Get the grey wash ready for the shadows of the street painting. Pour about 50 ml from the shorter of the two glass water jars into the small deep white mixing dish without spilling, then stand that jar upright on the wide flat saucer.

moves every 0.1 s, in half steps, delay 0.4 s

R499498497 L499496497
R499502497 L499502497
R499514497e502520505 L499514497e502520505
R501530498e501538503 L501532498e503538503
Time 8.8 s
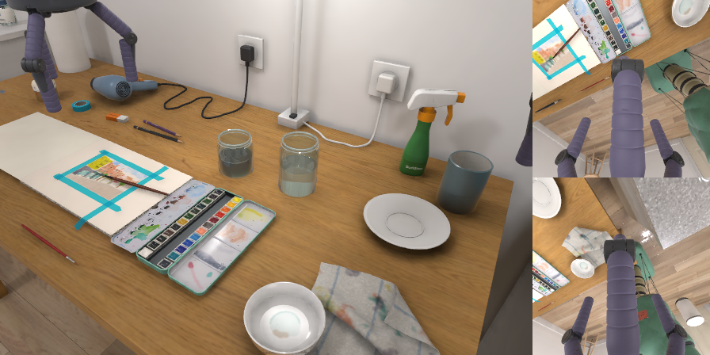C535 R561538300499600499584500446102e539440224 L447542354500600500583500445102e407434290

R501550496e502554505 L501548496e502552505
R501560498e504560506 L501558498e503558508
R499560497e504560506 L500560496e503560508
R499560497e502560505 L499560497e504560506
R499548497e501554503 L499548497e503554503
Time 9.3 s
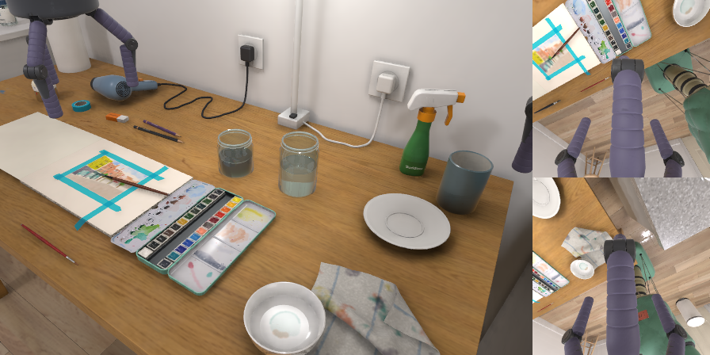C535 R561544300499600499584500446102e539444224 L447547354500600500583500445102e407439290

R501546496e501552503 L499544497e503552503
R501542498e501550503 L501542498e503548503
R501542498e501548503 L501542498e502548505
R501534498e500546500 L500534500e500546500
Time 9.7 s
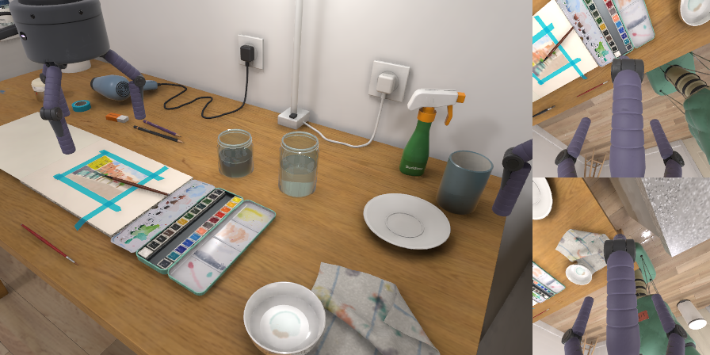C535 R561554300499600499584500446102e540454225 L447558354500600500583500445102e407449291

R499520497e500536500 L501522498e501536498
hold
hold
L499496497
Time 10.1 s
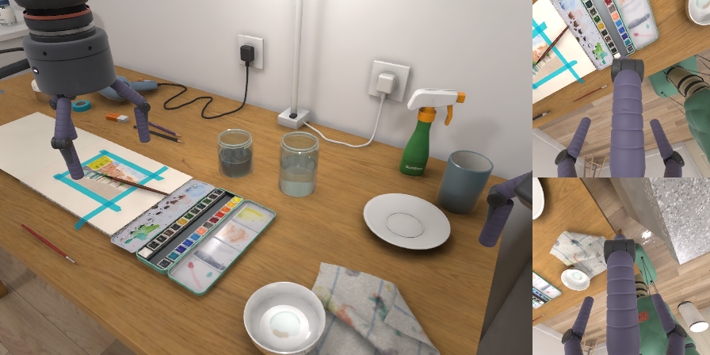C535 R561562300499600499584500446102e540462225 L447566354500600500583500445102e407457291

hold
hold
L503498503502504501500
L508500512502508501500
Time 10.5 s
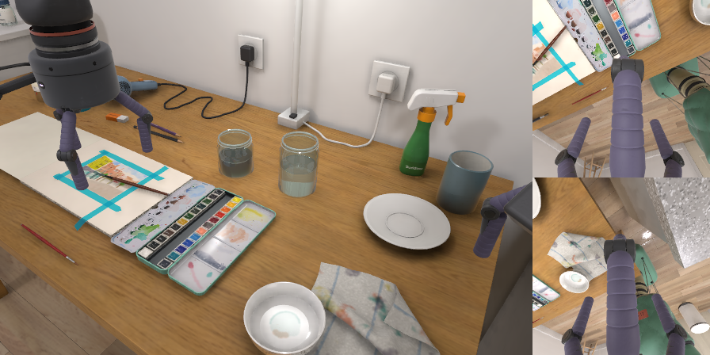C535 R561563300499600499584500446102e539464224 L447567354500600500583500445102e407459290

L516502530504516501500
L525502546506524502500
L534504562508534501500
L541506571510540502500
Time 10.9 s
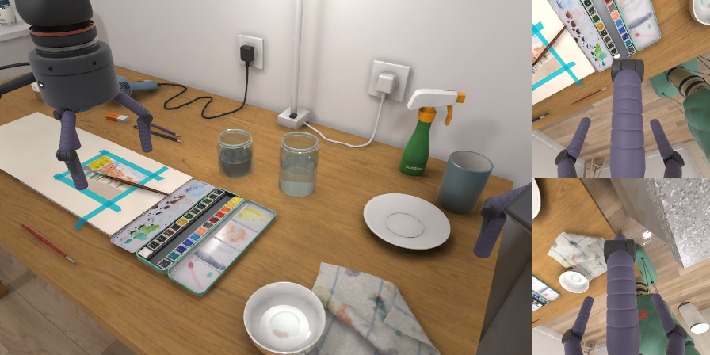C535 R561563300499600499584500446102e539465224 L447567355500600500583500444102e408459291

L545508579512542502500
L546508582511542504500
L546506582511542504500
L546506582512544502500
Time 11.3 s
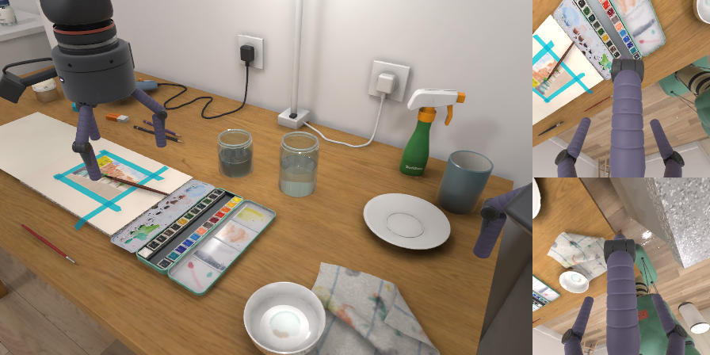C535 R561563300499600499584500446102e539465224 L453568365500600504571503429102e412463297

L546506582512544502500
L546508582512544502500
L544508581512544502500
L544508581512544502500
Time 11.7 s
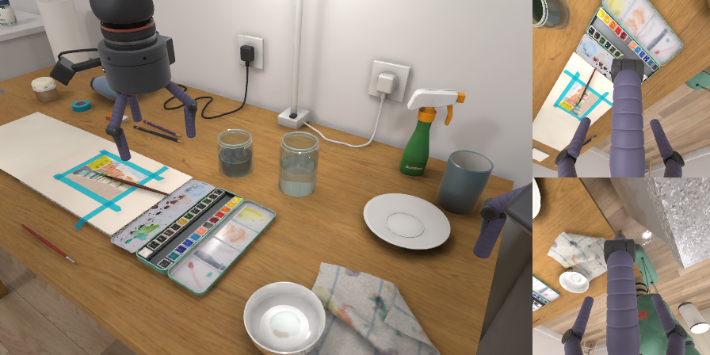C535 R561563300500600499584500446102e539465224 L460570378499600509553508416102e419470305

L544506581512542502500
L546508582512542502500
L544510581512542502500
L543516578512544502500
